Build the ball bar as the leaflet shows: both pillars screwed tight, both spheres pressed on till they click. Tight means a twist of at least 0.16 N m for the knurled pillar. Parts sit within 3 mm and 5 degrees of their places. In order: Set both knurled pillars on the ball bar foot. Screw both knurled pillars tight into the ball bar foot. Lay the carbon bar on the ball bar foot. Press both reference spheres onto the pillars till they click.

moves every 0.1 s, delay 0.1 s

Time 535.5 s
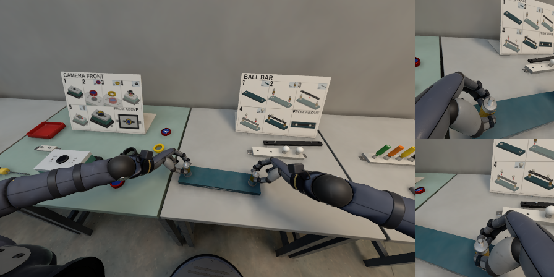C545 R542620320437577509513499599019t515528624i524562625m506563625r490543556l478542551e634569246 L476622329573568492487502401020t516472625i524438625m507437625r490457556l478458551e369576268

Rt501511497i499495498m500495498 L501502500t500489497i499505498m499506497
Rt500499500i500499500m500499500 L501502500500500501500t501500500i500500501m500501500
R499499500t500498500i500501500m500501500 Lt500501500i500498500m500498500
R499495500t500498500i500503500m500503500 L501502500500500503500t500502500i500497500m500497500
R499484500t500497500i500504500m500504500 L501501499501499506500t499503500i500496499m500496500
R500473500t500493500i500509500m500509500r500499502l500499501 L501499499501498508500t499505500i500493500m500494500r500501502l500501501
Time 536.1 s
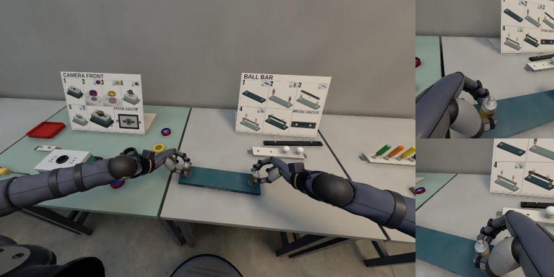C545 R541618320437577509513500599025t515525624i524564625m506565626r490543556l478542551e634569246 L476623329571570492487502401025t516475625i524436626m506435625r490457556l478458551e370577268

R500468500t500495500m500507500r500497503l501498505 L501499499501498510500t499504500r501503503l501502505
R500467501500499500500t500498500i499505500r500498506l500499503 L501498500501499510500t499501500r500502506l500501504
R501473507499494497500r500499504l501498505 L501498500501499510500r500501504l501502504
R501481512498488496500l500500503 L502499499501498510500t500498500l500501504
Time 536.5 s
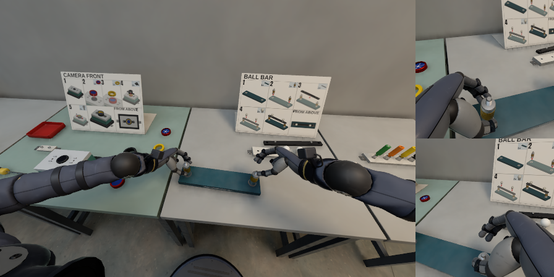C545 R542605321437577508512499599037t515520624i524572625m506573625r490540561l478541554e635564246 L476623329560580495490501401034t515479625i524430626m507429625r490460560l478460555e371578271

R502487517496485501500r500500502 L502500500501498510500r500500502l501501504
R503490520494484507500r500500502l500500502 L501500500501499509500r500500502
R504491520491489517500r500500502 L501499500501499509500r500500502
R505493517487497527500r500500502 L502499500501499510500r500500502l500500501
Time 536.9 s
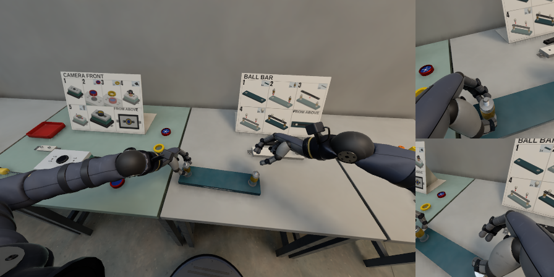C545 R542599327434574488490506599037t515521624i524572625m506573625r490540563l478540558e634560251 L476623329548588497492501400033t515477625i524429626m507429625r490460563l479461559e374581275

R505497513485505533500r500500502l501500501 L503499499501499510500r500500502
R504500508483513534500r500500502 L502500499500498510500r500500502
R503502502483519533500l501499501 L501499499500498510500
R502503498484524530500 L501499499501498510500
